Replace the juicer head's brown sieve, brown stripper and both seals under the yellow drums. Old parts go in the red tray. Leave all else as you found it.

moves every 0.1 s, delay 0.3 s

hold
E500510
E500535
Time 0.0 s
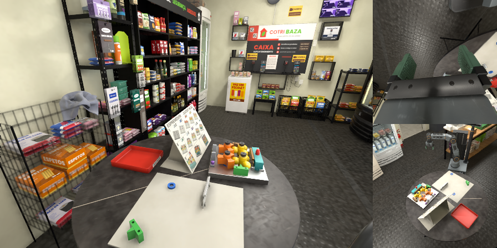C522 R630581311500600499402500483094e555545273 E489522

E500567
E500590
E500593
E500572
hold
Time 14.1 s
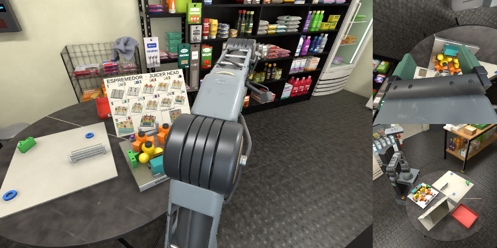C534 R539576377500600499440499420094e510540299 E446534

B498498435
B498498440
B498498444
B498498451
R499499500 B498498456
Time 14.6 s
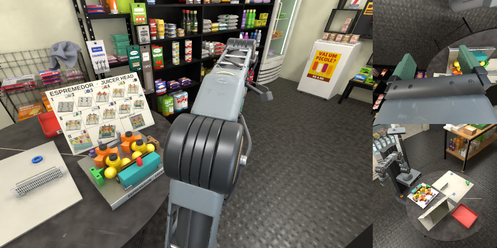C534 R539576377500600499440499420094e510540299 E446534

B499498462
B499498468
B499497475
B499497481
B499497487
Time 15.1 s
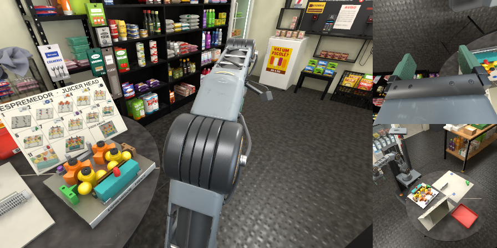C534 R539576377500600499440500420094e510540299 E446534

R499501500 B499497494
hold
hold
hold
B500500500 E504501
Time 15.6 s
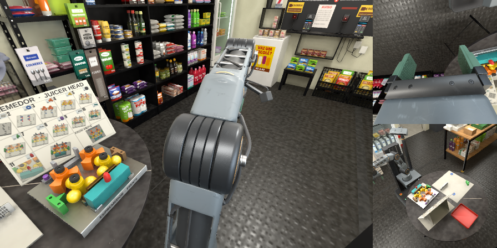C534 R539576377500600499440499420094e510540299 E446534

E523505
E555511
E587518
E607521
E606521
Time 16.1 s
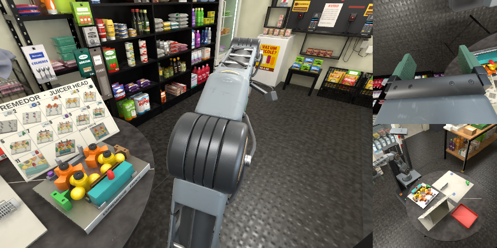C535 R546576376500600499436500423094e513540298 E448535

E586517
hold
hold
hold
hold
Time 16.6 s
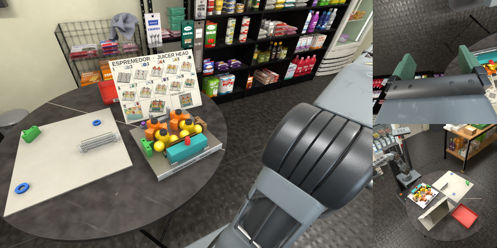C541 R610574338500600499407500463094e544538286 E477541

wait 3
R500499500
R500495500e500495500
R500487500e500487500
R500479500e500480500
R500474500e501478501
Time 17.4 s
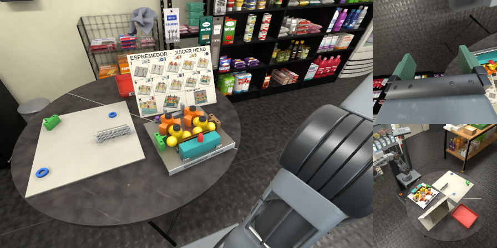C541 R616574333500600499405500467094e547538284 E480541

R500475500e501478501
R500477500e500479500
R500479500e500479500
R500478500e500479500
R500480500e500479500
